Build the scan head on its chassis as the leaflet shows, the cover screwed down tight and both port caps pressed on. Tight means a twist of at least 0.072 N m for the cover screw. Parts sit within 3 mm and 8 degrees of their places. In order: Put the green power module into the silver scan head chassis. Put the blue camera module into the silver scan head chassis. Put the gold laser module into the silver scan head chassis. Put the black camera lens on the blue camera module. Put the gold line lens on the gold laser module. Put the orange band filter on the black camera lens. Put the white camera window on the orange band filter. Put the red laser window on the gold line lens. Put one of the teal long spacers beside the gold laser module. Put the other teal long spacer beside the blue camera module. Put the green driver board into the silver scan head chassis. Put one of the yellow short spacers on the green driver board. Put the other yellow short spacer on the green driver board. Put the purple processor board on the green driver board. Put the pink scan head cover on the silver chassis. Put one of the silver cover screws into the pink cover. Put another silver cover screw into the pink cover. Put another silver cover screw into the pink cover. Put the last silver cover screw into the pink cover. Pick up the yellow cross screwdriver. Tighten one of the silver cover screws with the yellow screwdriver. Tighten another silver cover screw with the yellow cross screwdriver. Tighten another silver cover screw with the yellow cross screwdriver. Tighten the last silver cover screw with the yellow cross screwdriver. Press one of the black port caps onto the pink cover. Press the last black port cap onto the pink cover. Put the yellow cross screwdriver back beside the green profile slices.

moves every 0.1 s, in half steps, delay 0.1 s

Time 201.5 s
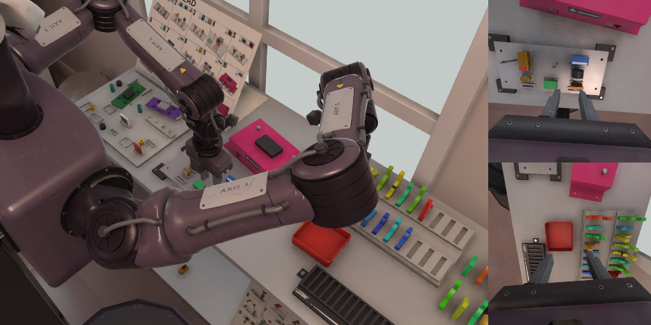C550 R550713407500600501559500581060e525620340 L477741432500600500573500432034e423642474

L400500597e392482560
L396500599e384486551
L398498598
L400498597
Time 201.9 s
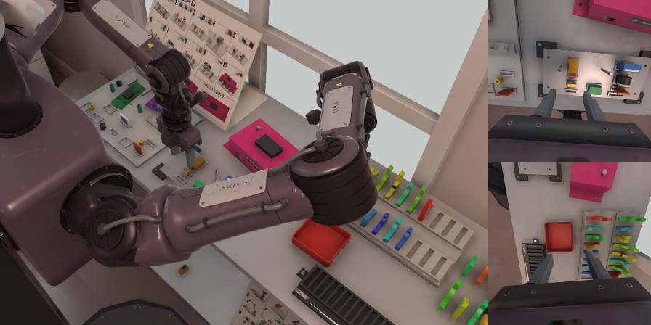C550 R550712408500600500559500581060e525620340 L456741452500600500573500432050e400638487

L400500597
L399500599
L401502598
L401508598503500501500e388524485
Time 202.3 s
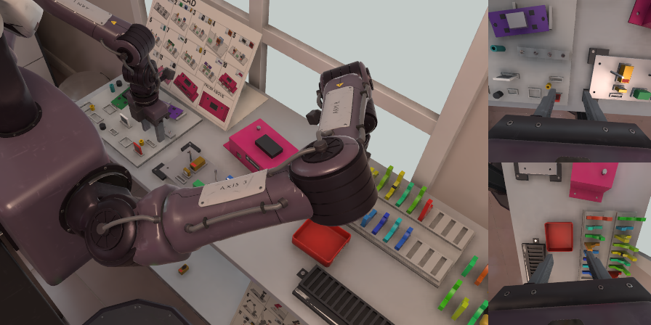C550 R550712407500600500559500581060e525620340 L435741474500600499573500432050e370638491

L406524591e404536481
L415536579e426538481
L443526555
L469508528
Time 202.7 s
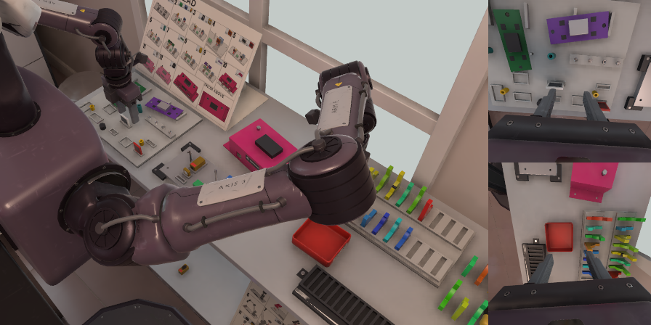C550 R550712407500600500559500581060e525620340 L415746494500600500573500432050e348645487

L491498509
hold
hold
hold
